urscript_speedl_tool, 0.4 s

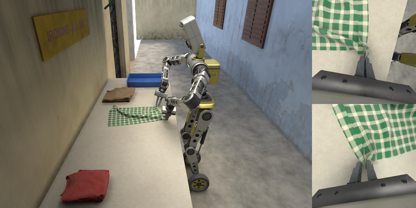R 12 897 1768, -30 88 -36, -94 -34 -5, 16. L 83 889 1499, -14 93 34, 99 14 5, 3. Base. Camera 923, 0 45 89, 100 1 0

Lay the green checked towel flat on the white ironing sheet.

speedl(in_tool([-0.001, -0.012, -0.004, 0.00, 0.00, 0.00]), a=5) # right
rq_move(219) # right
speedl(in_tool([0.000, 0.000, 0.000, 0.00, 0.00, 0.00]), a=5) # left
rq_move(255) # left
set_base([0.000, 0.000, 0.000])
